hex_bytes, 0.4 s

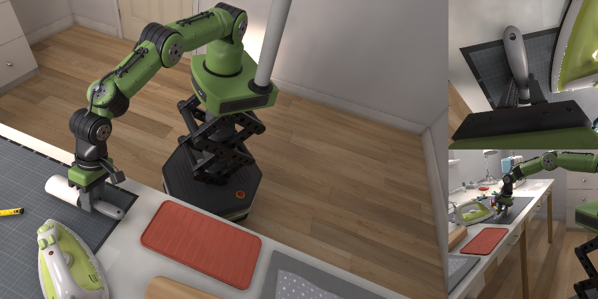R -268 644 369, -12 95 -28, -37 -31 -88, 25. Camera 1432, 9 74 67, 99 -12 0

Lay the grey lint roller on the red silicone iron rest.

80F88D611800800800FFF
